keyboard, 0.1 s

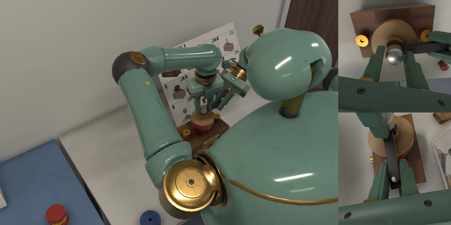R 158 784 862, -58 69 -43, -60 0 80, 17. L 101 756 820, 0 100 0, 96 0 29, 32. Base. Camera 1731, -2 69 73, 100 2 0

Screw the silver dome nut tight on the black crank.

L> r1 q12
